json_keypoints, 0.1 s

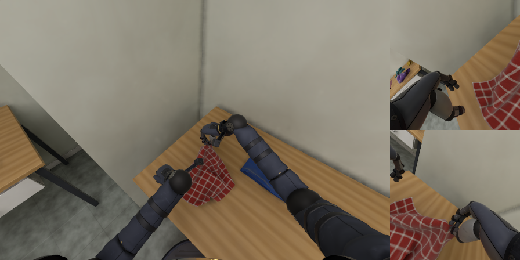R 571 -60 187, 1 0 -100, 64 77 1, 0, tips 16 43 123, 23 55 125, 6 54 124, -10 43 56, -22 42 51. L 407 107 137, 0 0 -100, -73 -69 0, 45, tips 15 -17 125, 25 -76 127, 7 -79 126, -10 -41 63, -21 -39 57. Base. Head 0 50. Camera 128 0 810, 64 0 -77, 0 -100 0
{"right": {"points": [570.1, -61.0, 306.8, 564.4, -68.2, 186.8, 577.1, -52.8, 186.9], "thumb": [15.6, 42.6, 122.7], "index": [23.2, 54.8, 124.7], "middle": [6.3, 53.9, 123.9], "ring": [-10.5, 43.1, 56.3], "little": [-21.9, 41.6, 51.2]}, "left": {"points": [407.1, 107.1, 256.6, 383.2, 85.0, 136.5, 430.6, 129.7, 136.6], "thumb": [15.3, -17.3, 125.3], "index": [25.3, -75.9, 126.5], "middle": [7.0, -79.1, 126.1], "ring": [-10.2, -40.6, 63.4], "little": [-21.3, -38.8, 57.0]}, "base": [0.0, 0.0, 0.000], "head": [0.000, 0.872]}

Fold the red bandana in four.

{"right": {"points": [569.7, -61.1, 307.2, 564.1, -68.3, 187.1, 576.8, -52.8, 187.2], "thumb": [16.6, 50.4, 119.8], "index": [22.5, 51.2, 123.5], "middle": [6.0, 51.1, 122.3], "ring": [-10.7, 43.3, 56.2], "little": [-21.2, 41.5, 51.4]}, "left": {"points": [422.3, 102.1, 232.4, 391.2, 76.6, 112.2, 455.1, 127.9, 112.7], "thumb": [15.3, -8.3, 124.6], "index": [23.7, -85.4, 124.8], "middle": [6.0, -85.6, 124.9], "ring": [-10.3, -40.8, 64.6], "little": [-20.9, -38.9, 59.2]}, "head": [0.000, 0.875]}
